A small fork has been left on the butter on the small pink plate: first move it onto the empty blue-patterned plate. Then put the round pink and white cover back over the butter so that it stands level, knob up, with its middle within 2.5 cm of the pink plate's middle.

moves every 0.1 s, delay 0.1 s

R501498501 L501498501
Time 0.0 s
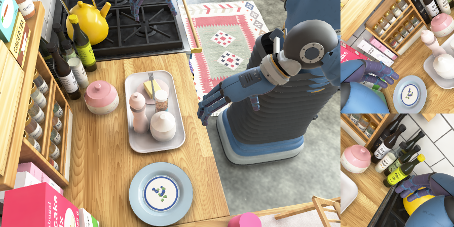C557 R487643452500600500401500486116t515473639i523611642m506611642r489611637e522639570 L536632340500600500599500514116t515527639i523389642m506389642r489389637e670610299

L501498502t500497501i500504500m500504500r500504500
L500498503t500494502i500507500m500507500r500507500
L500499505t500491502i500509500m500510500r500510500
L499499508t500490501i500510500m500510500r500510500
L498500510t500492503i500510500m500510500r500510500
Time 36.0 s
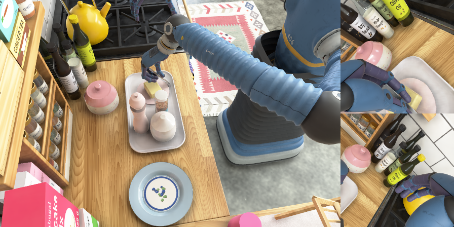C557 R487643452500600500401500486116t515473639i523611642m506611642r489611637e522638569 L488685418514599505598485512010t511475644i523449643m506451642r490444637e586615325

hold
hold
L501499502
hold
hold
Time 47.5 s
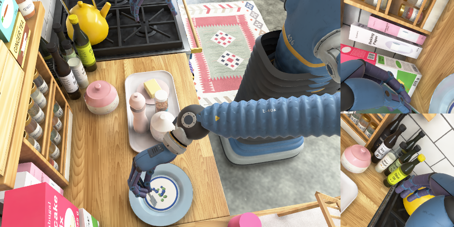C557 R487643452500600500401500486116t515473639i523611642m506611642r489611637e522638570 L482675306488588453595523520000t513463644i523450642m506452641r490444637e626590317

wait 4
L501497501
hold
hold
L501497501
hold
hold
L501498501
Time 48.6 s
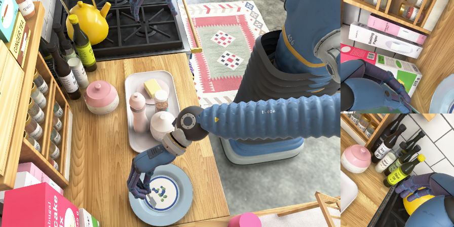C557 R487643452500600500401500486116t515473639i523611642m506611642r489611637e522638570 L482675305488588453595523520000t513463644i523450642m506452641r490444637e626590317

L501498500
L501500500
L501502500
L501505499
L501506498
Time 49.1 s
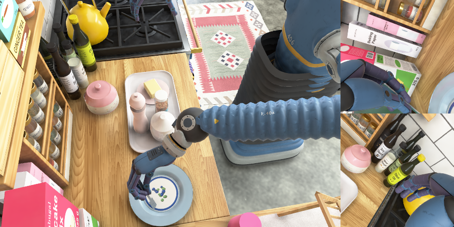C557 R487643452500600500401500486116t515473639i523611642m506611642r489611637e522638570 L481677305488588453595523520000t513463644i523450642m506452641r490444637e626591317

L501508499
L501508502
L502507507
L503504510
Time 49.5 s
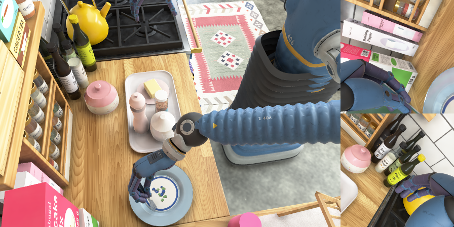C557 R487643452500600500401500486116t515473639i523611642m506611642r489611637e522638570 L482681304488588453595523520000t513463644i523450642m506452641r490444637e625593316

L506501513e495498503
L509500515
L509501516
L508505515
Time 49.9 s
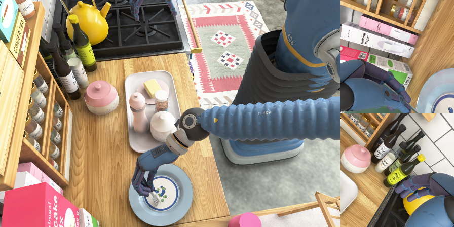C557 R487643452500600500401500486116t515473639i523611642m506611642r489611637e522638570 L484683310488587453595524520000t513463644i523450642m506452641r490444637e625592316

L507505513
L508506512
L508507511
L508508510
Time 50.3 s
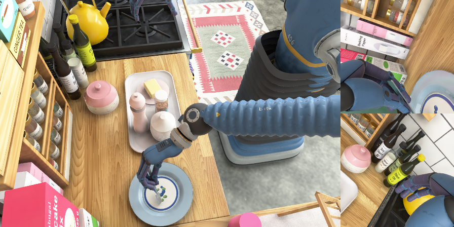C557 R487643452500600500401500486116t515473639i523611642m506611642r489611637e522638570 L487686315488587453595524520000t512462644i523450642m506452641r490444637e625592316

L508509508
L508509505t502497499i499505498
L507509503t502495499m500501500
L506507502
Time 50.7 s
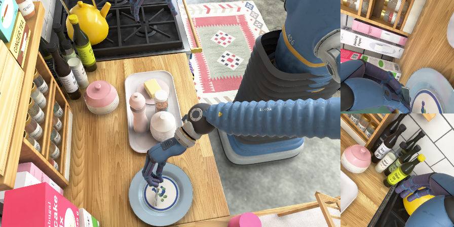C557 R487643452500600500401500486116t515473639i523611642m506611642r489611637e522638570 L490690318488587453595524520000t513463644i523450642m506452640r490444637e626593315

L505506502t502492499
L505506502t502491499
L504504501t502490499
L503502501
